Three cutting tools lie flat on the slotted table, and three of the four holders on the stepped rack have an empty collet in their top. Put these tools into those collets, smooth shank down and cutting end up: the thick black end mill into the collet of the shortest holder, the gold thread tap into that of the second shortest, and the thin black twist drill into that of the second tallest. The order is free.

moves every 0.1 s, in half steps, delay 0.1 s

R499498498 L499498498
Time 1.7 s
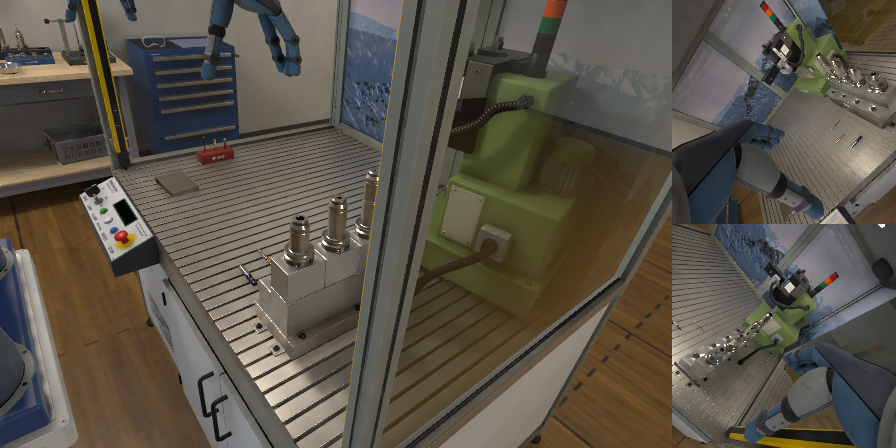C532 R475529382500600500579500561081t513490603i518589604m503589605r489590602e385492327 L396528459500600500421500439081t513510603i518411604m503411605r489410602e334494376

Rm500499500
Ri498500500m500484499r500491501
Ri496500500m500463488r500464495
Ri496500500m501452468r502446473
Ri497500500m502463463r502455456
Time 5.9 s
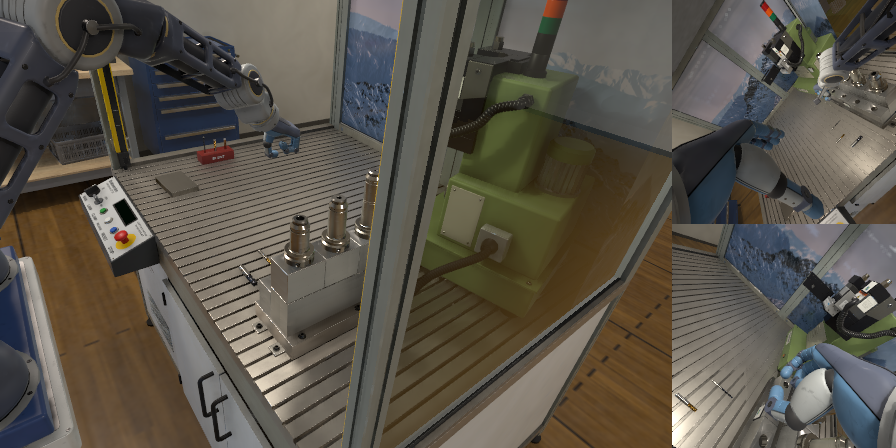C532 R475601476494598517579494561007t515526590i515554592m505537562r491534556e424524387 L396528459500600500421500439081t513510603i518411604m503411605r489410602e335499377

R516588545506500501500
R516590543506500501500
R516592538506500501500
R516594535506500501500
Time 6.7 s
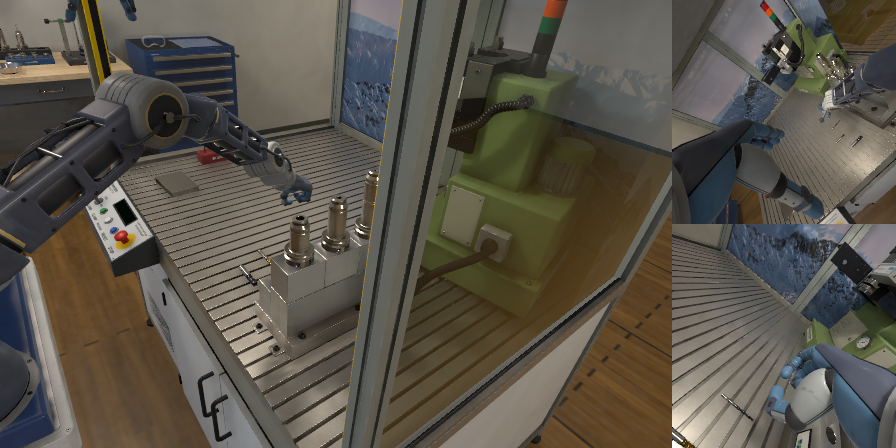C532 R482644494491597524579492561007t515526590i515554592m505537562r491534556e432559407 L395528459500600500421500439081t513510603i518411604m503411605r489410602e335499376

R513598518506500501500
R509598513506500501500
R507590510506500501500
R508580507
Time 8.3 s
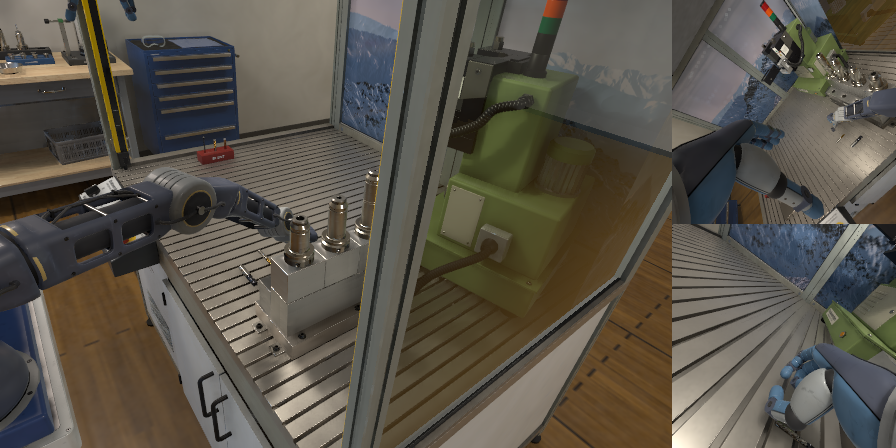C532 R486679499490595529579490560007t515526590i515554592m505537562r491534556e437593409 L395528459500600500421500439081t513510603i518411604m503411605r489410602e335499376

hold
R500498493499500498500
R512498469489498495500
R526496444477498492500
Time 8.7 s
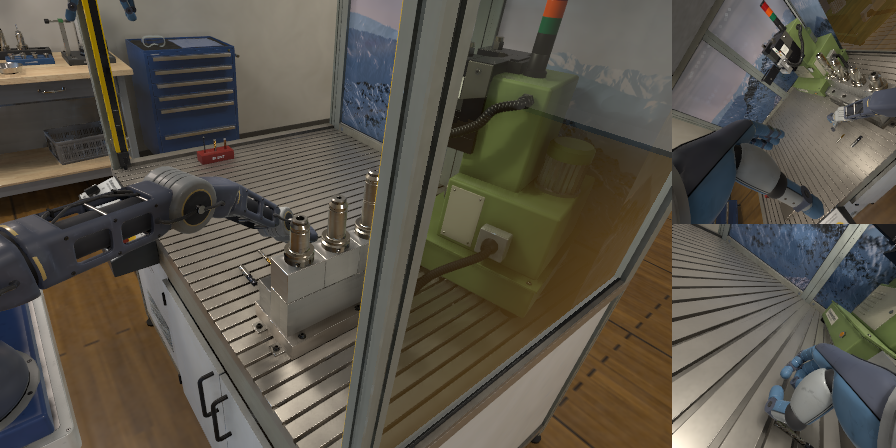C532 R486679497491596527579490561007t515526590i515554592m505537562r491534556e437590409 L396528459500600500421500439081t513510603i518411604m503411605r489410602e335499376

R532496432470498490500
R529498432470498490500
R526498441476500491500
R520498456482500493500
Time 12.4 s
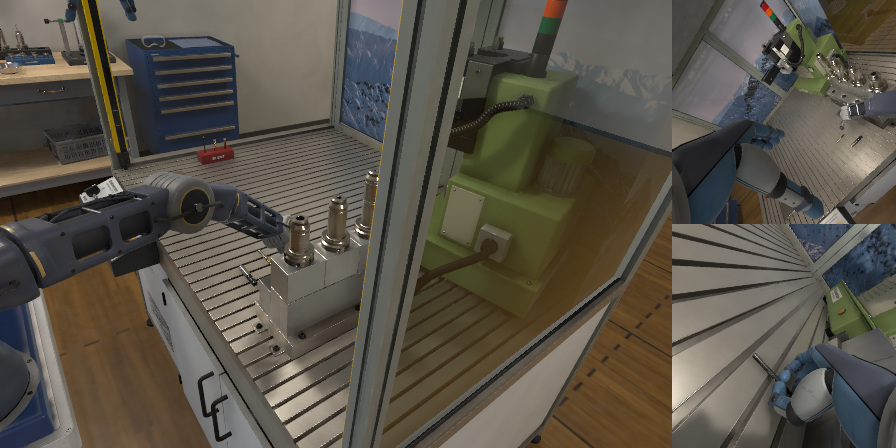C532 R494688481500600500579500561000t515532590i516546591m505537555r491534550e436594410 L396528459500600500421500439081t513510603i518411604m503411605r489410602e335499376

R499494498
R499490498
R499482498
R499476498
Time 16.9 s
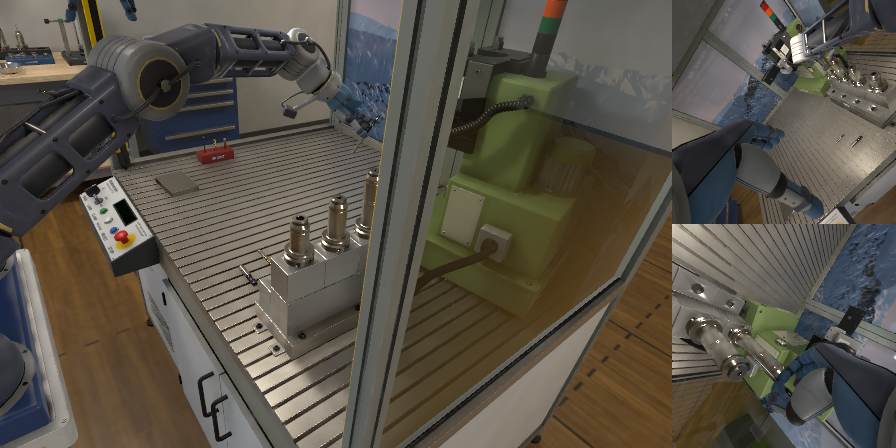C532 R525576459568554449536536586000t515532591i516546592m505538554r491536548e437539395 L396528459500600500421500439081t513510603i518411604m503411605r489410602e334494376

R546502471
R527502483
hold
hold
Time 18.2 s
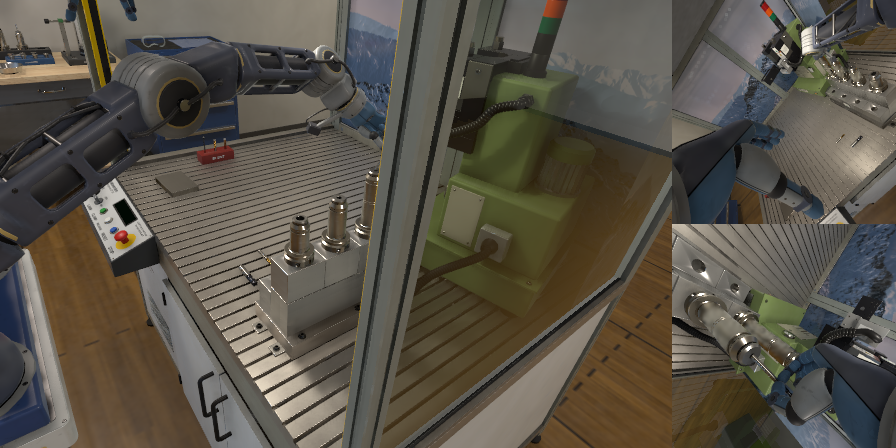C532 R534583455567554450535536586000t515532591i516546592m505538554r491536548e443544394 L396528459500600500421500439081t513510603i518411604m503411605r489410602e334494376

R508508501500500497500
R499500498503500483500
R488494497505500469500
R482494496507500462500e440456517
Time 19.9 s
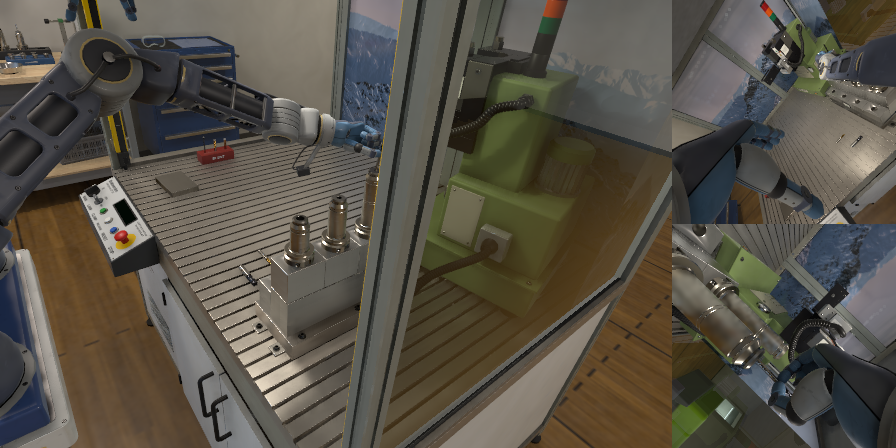C532 R529584454588515455545503589000t515532591i516546592m505538554r491536548e412545411 L396528459500600500421500439081t513510603i518411604m503411605r489410602e334494376

R496526498502500493500
R499526498
R499522498
R498514497
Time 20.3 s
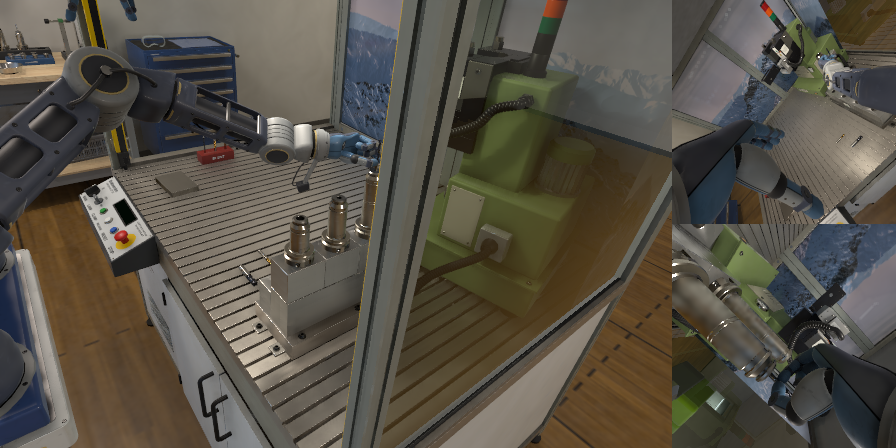C532 R528589454589511455545500589000t515532591i516546592m505538554r491536548e411550413 L396528459500600500421500439081t513510603i518411604m503411605r489410602e334494376

hold
hold
hold
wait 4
Rt500501499i500498498
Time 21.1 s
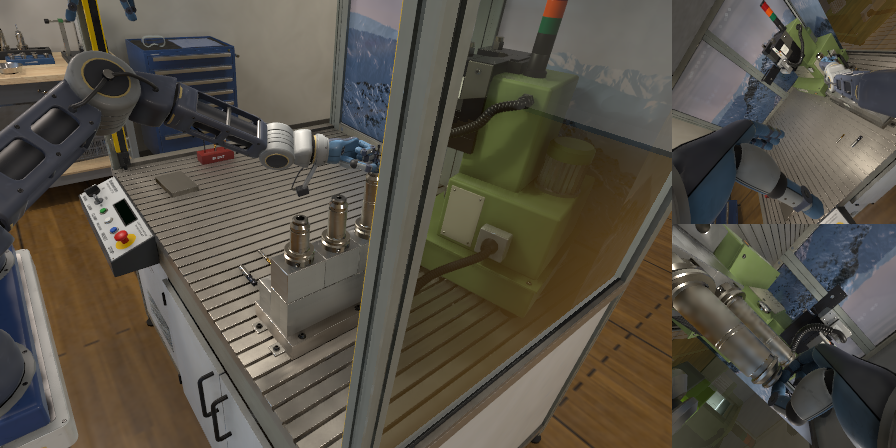C532 R528590454589511455545500589000t515532591i516546592m505538554r491536548e411550414 L396528459500600500421500439081t513510603i518411604m503411605r489410602e334494376

Rt500500501i500499500
Rt500498500i500502500
Rt500496500i499504500
Rt500490500i499511499m500500502r500499502
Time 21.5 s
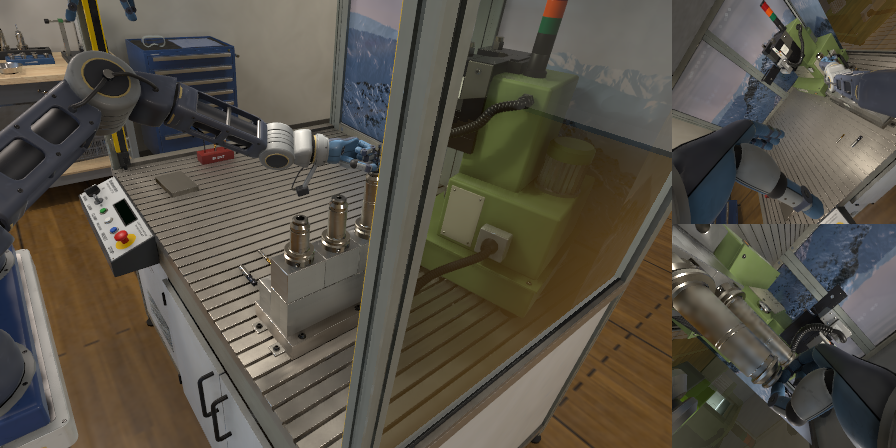C532 R528590454589511455545500589000t515530591i515547592m505538554r491536548e411550414 L396528459500600500421500439081t513510603i518411604m503411605r489410602e334494376

Ri499509500m500499504r500499504
Rt499494500m500500505r500498505
Rm500500505r500499504
R491496501t500500499m500500504r500499503
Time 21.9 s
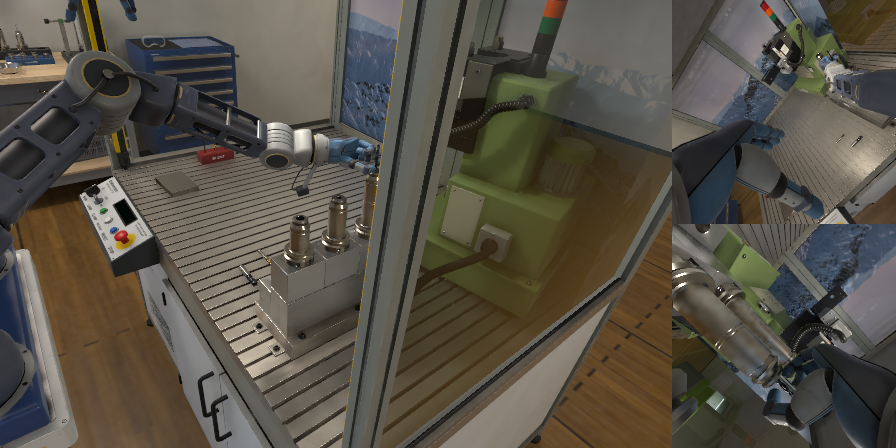C532 R528590454589511455545500589012t514522591i514556591m505537559r491534553e411550414 L396528459500600500421500439081t513510603i518411604m503411605r489410602e334494376

R479492508r500500502
R460490517
R444490526m500500501
R432492535505502506500t500499500i500501500
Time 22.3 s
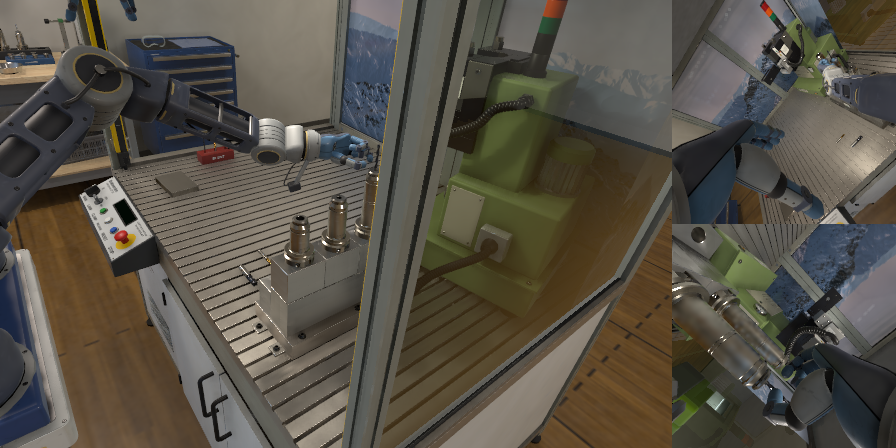C532 R520589458589511455545500589011t515522590i514556592m505537562r491534555e406548414 L396528459500600500421500439081t513510603i518411604m503411605r489410602e334494376

R422496540513506515500
R421502541519508523500
R424510541522508526500
R428518540522508526500
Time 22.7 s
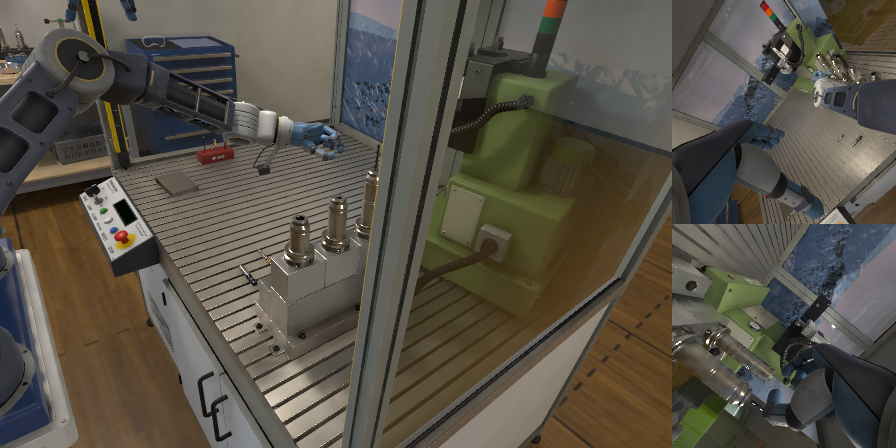C532 R503591467583531454550496587013t514522590i514557592m505537562r491534555e401541411 L396528459500600500421500439081t513510603i518411604m503411605r489410602e334494376

R430528539522508526500
R436536537523510528500
R439544535523510528500
R442550533522508526500
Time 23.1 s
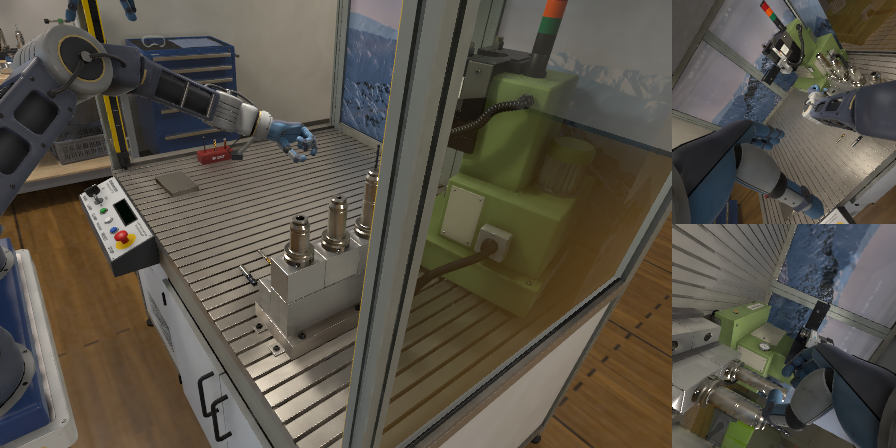C532 R488600476571555455557493582013t514522590i514557592m505537562r491534555e401541411 L396528459500600500421500439081t513510603i518411604m503411605r489410602e334494376

R448554531523508525500
R453560527524508527500
R456566525523508528500
R461568524522508526500
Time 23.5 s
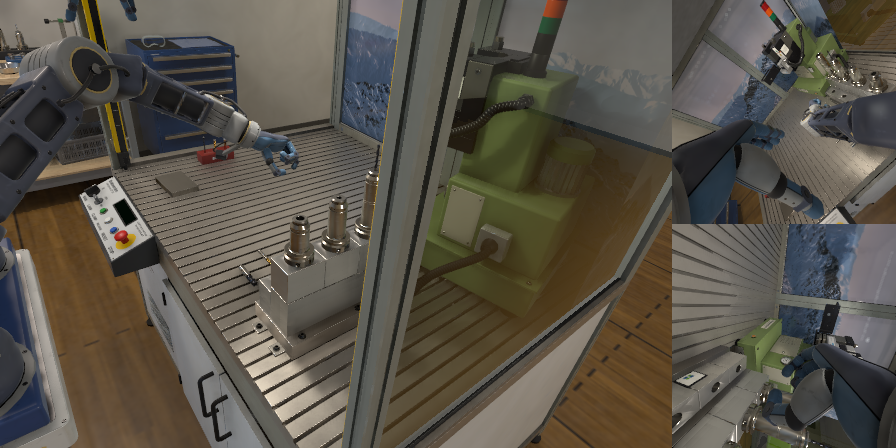C532 R477614483555575463564491577013t514522590i514557592m505537562r491534555e402545413 L396528459500600500421500439081t513510603i518411604m503411605r489410602e334494376

R465572520522508526500
R469574518522508526500
R473576514522508526500
R477578512524508527500
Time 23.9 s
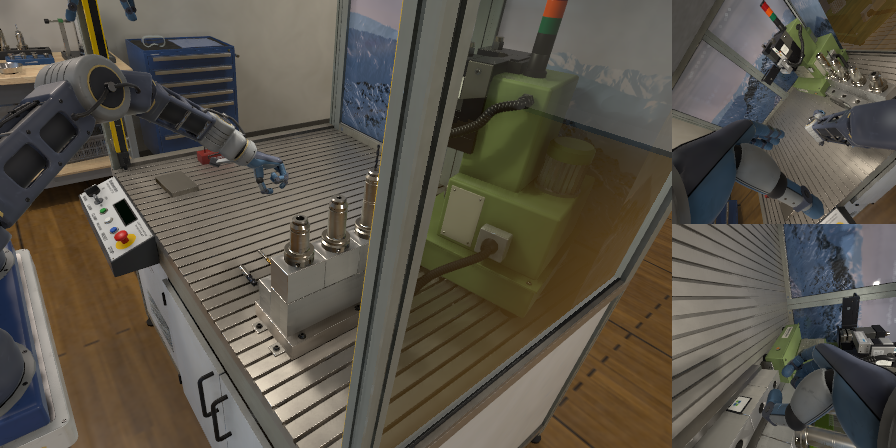C532 R469632488536589473570493571013t514522590i514557592m505537562r491534555e405552415 L396528459500600500421500439081t513510603i518411604m503411605r489410602e334494376

R480580510524510527500
R483582507522508526500
R486584508522508526500
R489584505523508528500
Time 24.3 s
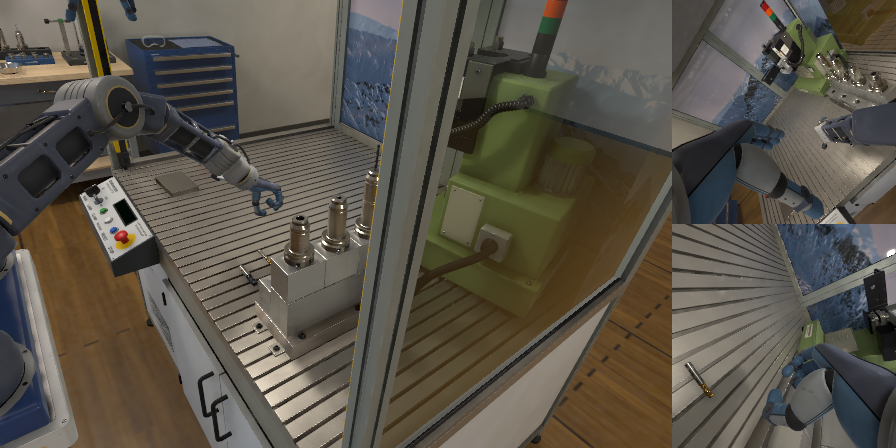C532 R464651491515598488576496565013t514522590i514557592m505537562r491534555e410560417 L396528459500600500421500439081t513510603i518411604m503411605r489410602e334494376

R492584503524508527500
R494584502519506519500
R493582500510502510500
R494572499
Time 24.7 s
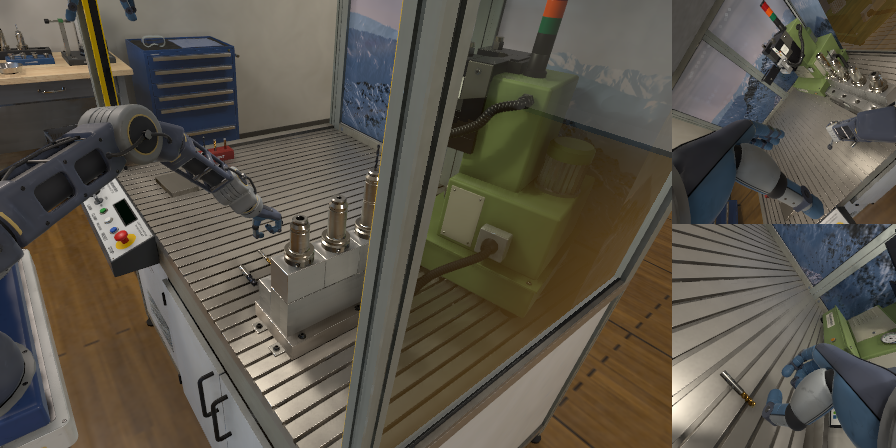C532 R462670492500600500579500561013t514522590i514557592m505537562r491534555e414572418 L396528459500600500421500439081t513510603i518411604m503411605r489410602e334494376

R499554498500500500500
R499532498
R499512498
hold
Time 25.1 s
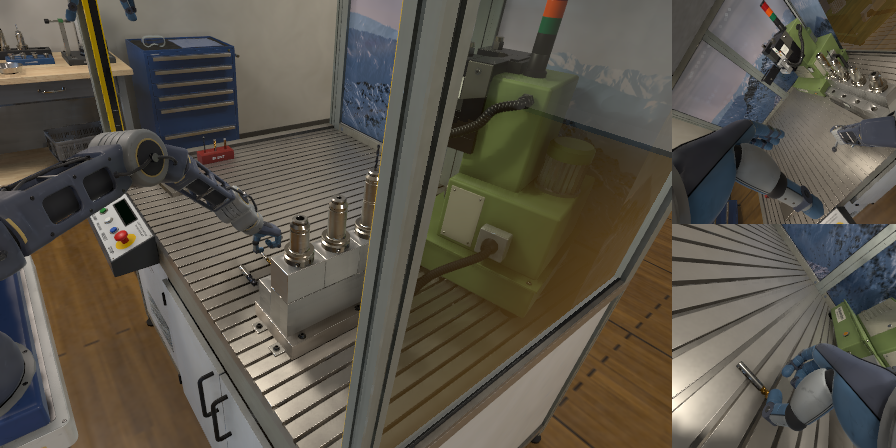C532 R462679492500600500579500561013t514522590i514557592m505537562r491534555e414580419 L396528459500600500421500439081t513510603i518411604m503411605r489410602e334494376

hold
R502512499
R503528498
R502534496
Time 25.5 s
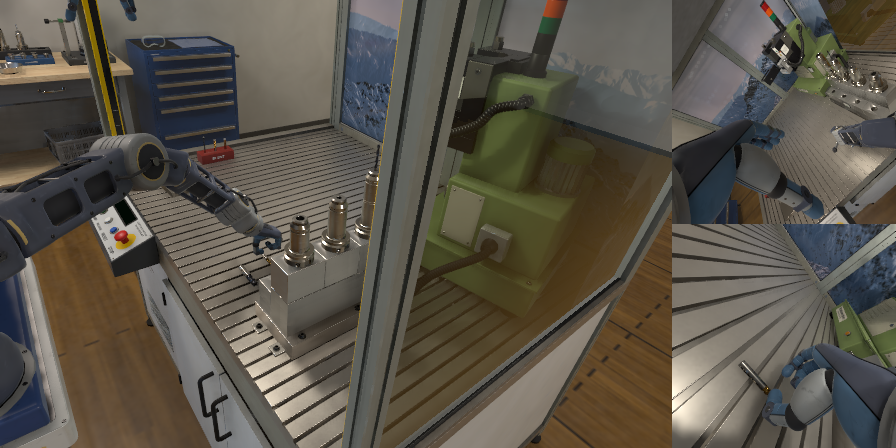C532 R463682492500600500579500561013t514522590i514557592m505537562r491534555e415583419 L396528459500600500421500439081t513510603i518411604m503411605r489410602e334494376

R500532497
R499526498
R499516498
R499506498
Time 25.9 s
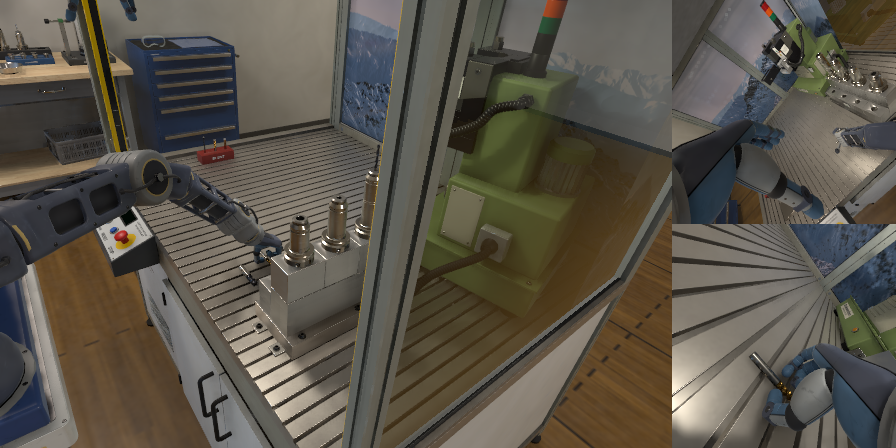C532 R463688492500600500579500561013t514522590i514557592m505537562r491534555e415589418 L396528459500600500421500439081t513510603i518411604m503411605r489410602e334494376

hold
hold
Rt500505500i500495500
hold
hold
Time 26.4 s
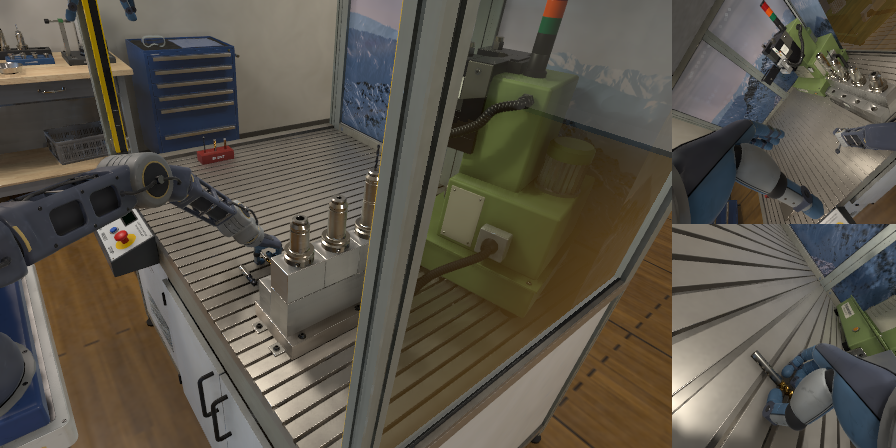C532 R463688492500600500579500561008t514524590i515554591m505537562r491534555e415590418 L396528459500600500421500439081t513510603i518411604m503411605r489410602e334494376

Ri501495500
Rt500501500i501495500
Rt500501500
Rt500502500i500495500
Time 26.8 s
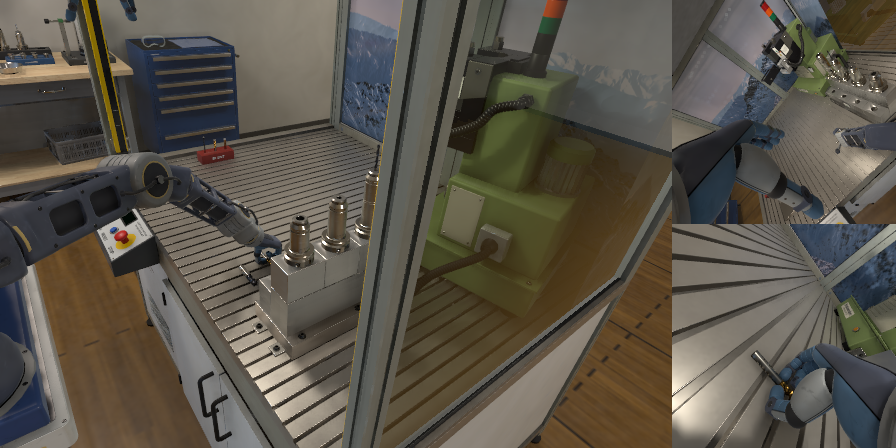C532 R463688492500600500579500561003t515527591i516549592m505537562r491534555e415590418 L396528459500600500421500439081t513510603i518411604m503411605r489410602e334494376

Rt500503500i500495500
Rt500499500i499500500
Rt500502499i500499499
Rt501505497i501497497m500500497r500500498
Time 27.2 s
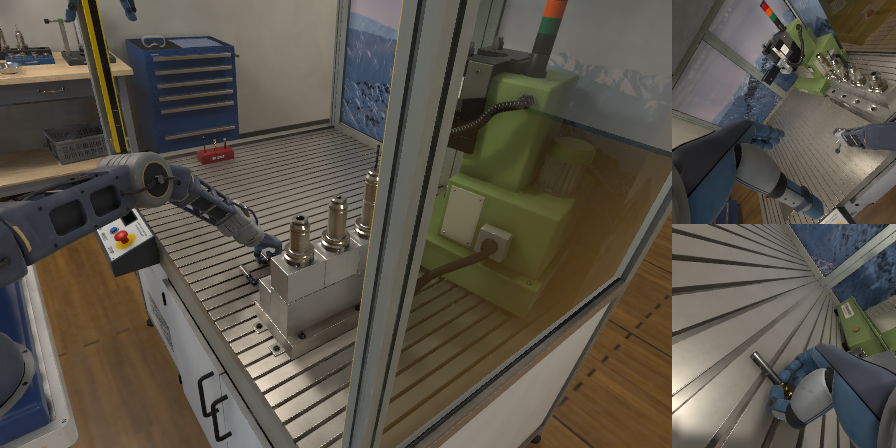C532 R463688492500600500579500561003t514527591i515547592m505537562r491534555e415590418 L396528459500600500421500439081t513510603i518411604m503411605r489410602e334494376

Rt501507497i501494497
Rr500500497
Rm500500497
R499494498r500500498
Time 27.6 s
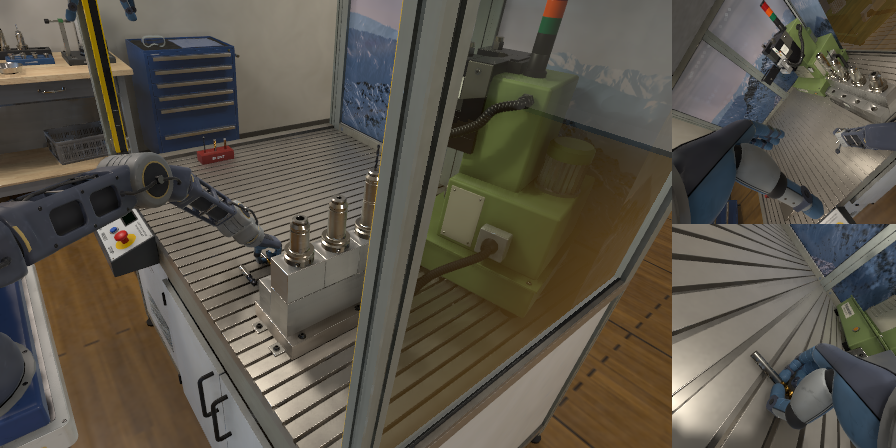C532 R463688492500600500579500561000t515529590i516546591m506537559r491534552e415590418 L396528459500600500421500439081t513510603i518411604m503411605r489410602e334494376

R499488498t500504498m500500497r500500498
R499482498m500500497r500500498
R499476498i501496498r500500498
R499470498m500500498r500501498
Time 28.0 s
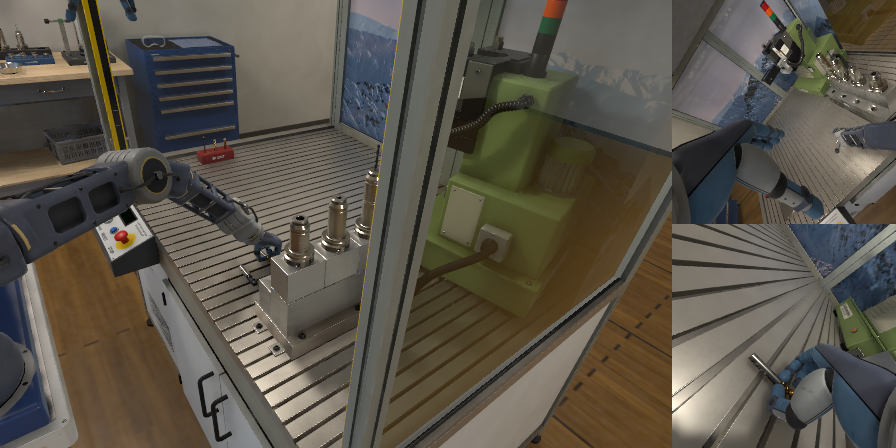C532 R463685492500600500579500561001t514528590i516546591m506537555r491534550e415586419 L396528459500600500421500439081t513510603i518411604m503411605r489410602e334494376

R499464498m500500498r500501498
R499476498m500501498
R499490498
hold
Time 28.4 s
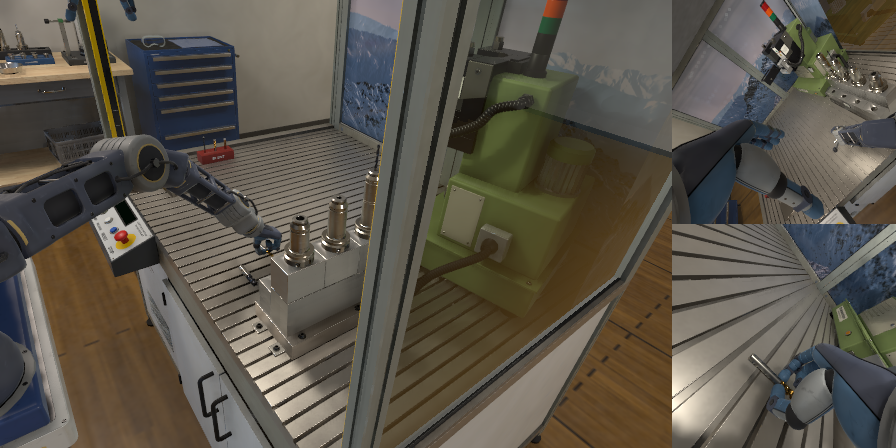C532 R463681492500600500579500561001t514528590i516546591m506538553r491535548e414582419 L396528459500600500421500439081t513510603i518411604m503411605r489410602e334494376

Rt501504499m500500501r500501499
R499494498
R500476497r500501500
R500452497499500498500
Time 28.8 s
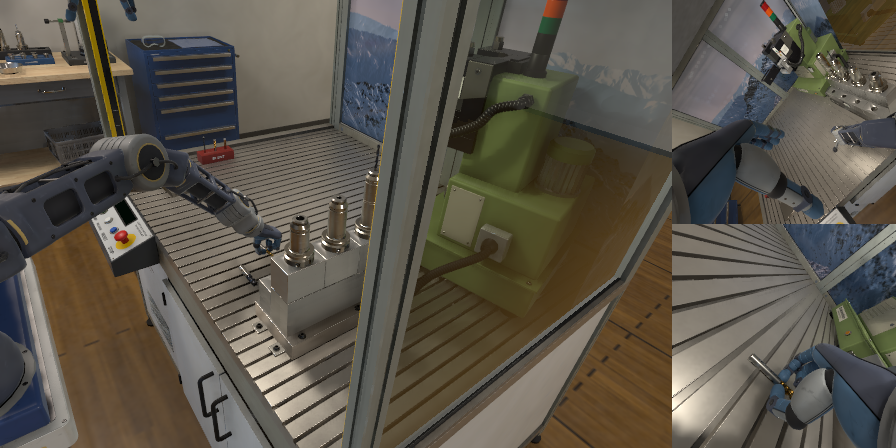C532 R463679492500600500579500561001t515528590i516546591m506538554r491536547e414580419 L396528459500600500421500439081t513510603i518411604m503411605r489410602e334494376

R500428497492500496500
R504414495484502495500
R507404492478502494500e519444489
R510398490474502492500
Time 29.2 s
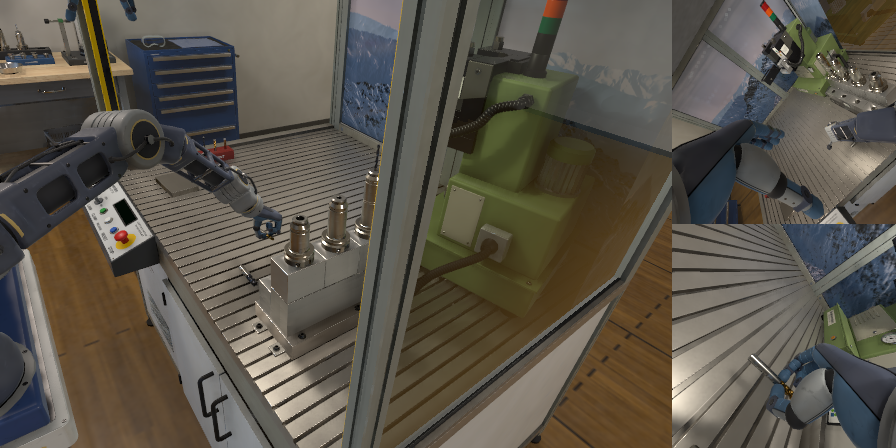C532 R464661491504599489580503560001t515528590i516546591m506538554r491536548e415567417 L396528459500600500421500439081t513510603i518411604m503411605r489410602e334494376

R515396487471502491500
R517398483470502490500
R518400474470502490500
R518404470471502491500
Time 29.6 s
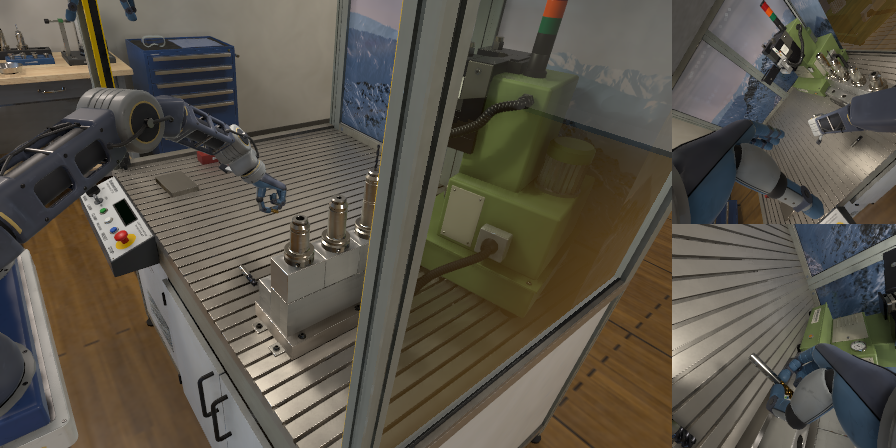C532 R468639487511594468581510558001t515528590i516546591m506538554r491536548e416559415 L396528459500600500421500439081t513510603i518411604m503411605r489410602e334494376

R520408460471502491500
R523410453471502491500
R527414448473502490500
R529420444473502490500
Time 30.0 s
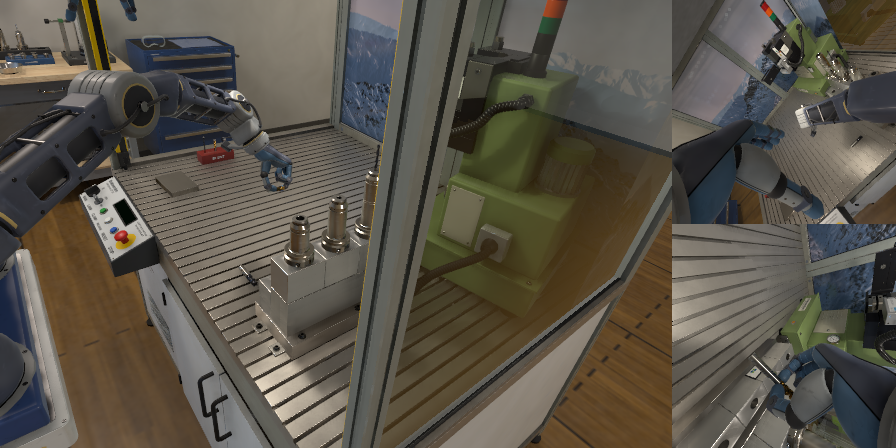C532 R474619477517584449583516554001t515528590i516546591m506538554r491536548e416551412 L396528459500600500421500439081t513510603i518411604m503411605r489410602e334494376

R532422442471502491500
R536424441471502491500
R541430438471502491500
R547434436470502490500
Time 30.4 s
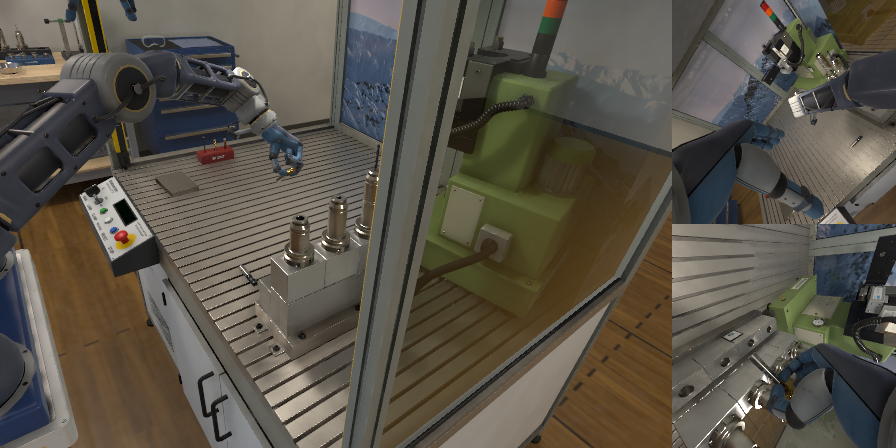C532 R483602463522570431585522548001t515528590i516546591m506538554r491536548e418545409 L396528459500600500421500439081t513510603i518411604m503411605r489410602e334494376

R551440438470502490500
R556444437470502490500
R563454434471502491500
R569464435474502492500
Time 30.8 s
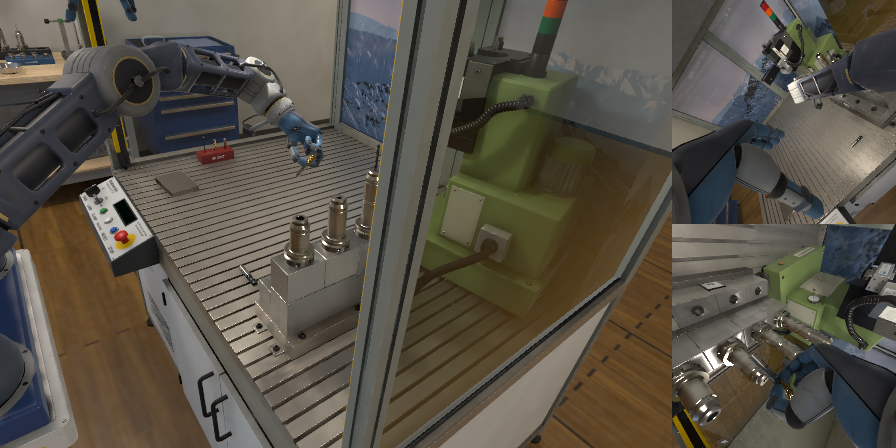C532 R496590449525551418587525542001t515528590i516546591m506538554r491536548e421543407 L396528459500600500421500439081t513510603i518411604m503411605r489410602e334494376

R569478442485502493500
R566488452495500496500
R553496464
R536500474
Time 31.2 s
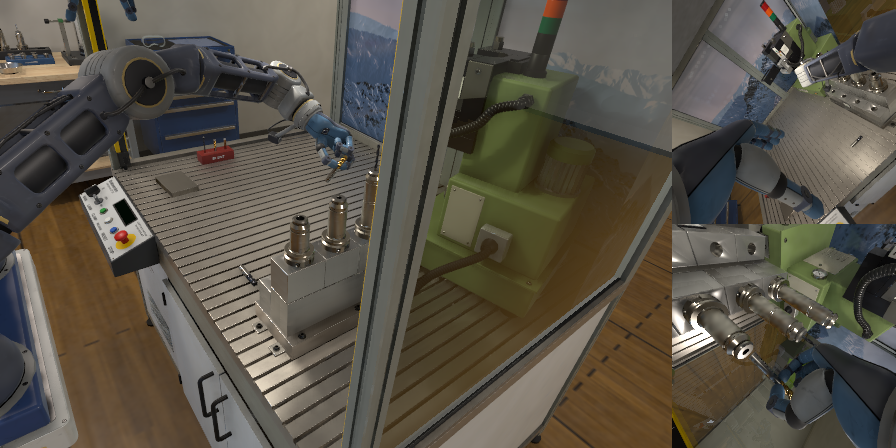C532 R510586439526544414588526540001t515528590i516546591m506538554r491536548e428543404 L396528459500600500421500439081t513510603i518411604m503411605r489410602e334494376

R518500484
hold
R499498498
hold
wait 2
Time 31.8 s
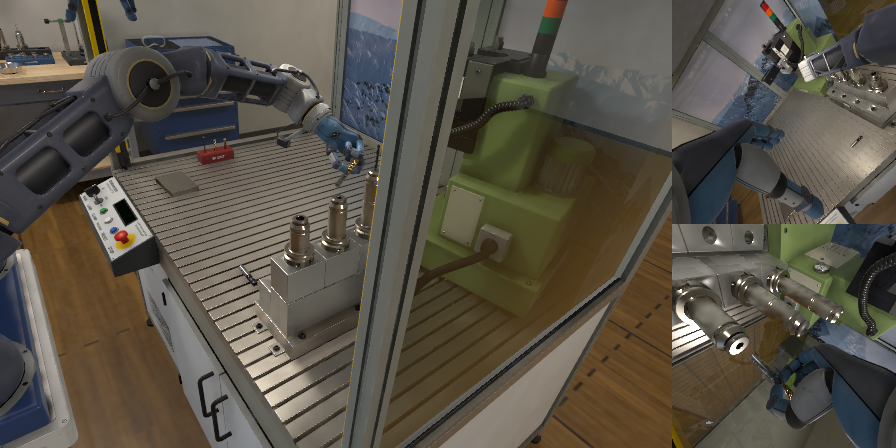C532 R513587437526544414588525540001t515528590i516546591m506538554r491536548e429543403 L396528459500600500420500439081t513510603i518411604m503411605r489410602e334494376

hold
R497498500
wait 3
R496508498498498501500
R494518499496496501500
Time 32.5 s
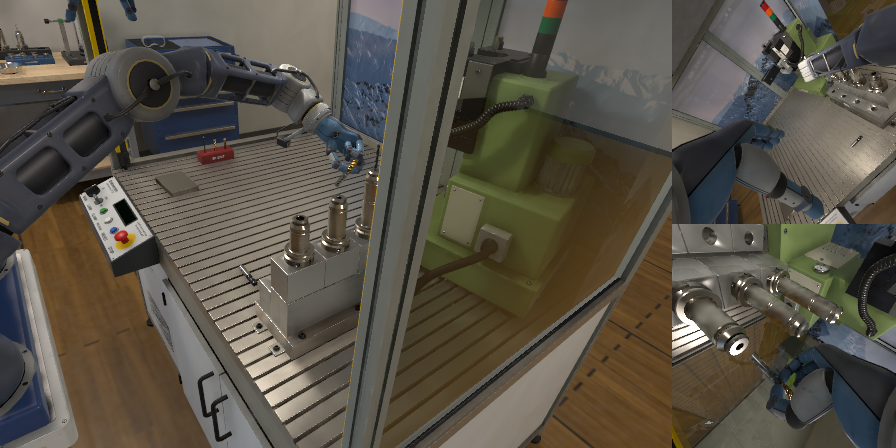C532 R513587437526544414588526540001t515528590i516546591m506538554r491536548e429543403 L396528459500600500421500439081t513510603i518411604m503411605r489410602e334494376

R494520499496496501500
R498518497
R505514494498498501500
R510508490
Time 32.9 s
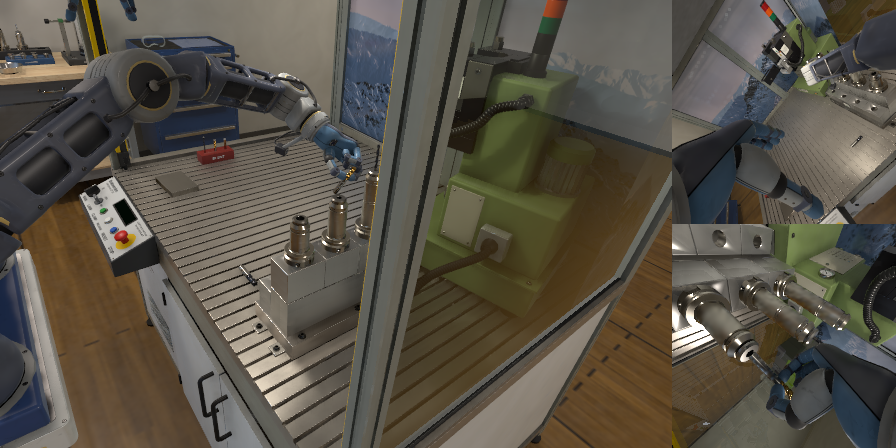C532 R512592437528542414587527541001t515528590i516546591m506538554r491536548e429544404 L396528459500600500421500439081t513510603i518411604m503411605r489410602e334494376

R510504490
R509504491499500496500
R500502497492500486500
R491500501487500475500
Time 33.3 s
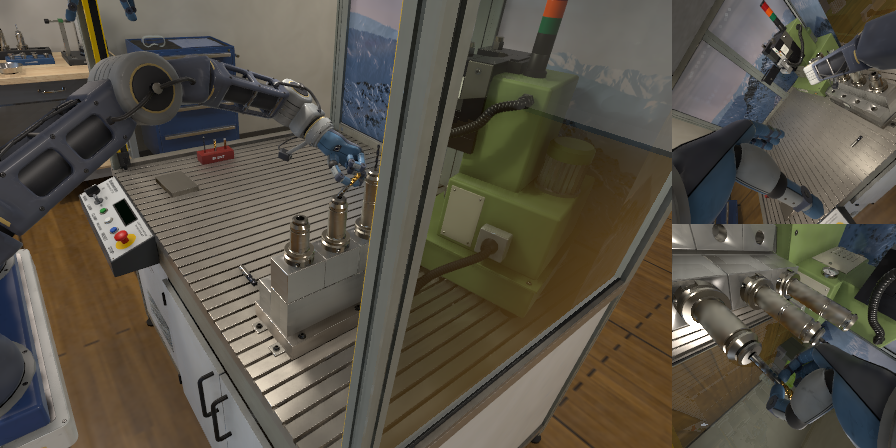C532 R515593435529540413587526541001t515528590i516546591m506538554r491536548e429545405 L396528459500600500421500439081t513510603i518411604m503411605r489410602e334494376

R490498503490500483500
hold
R499498498499500498500
hold
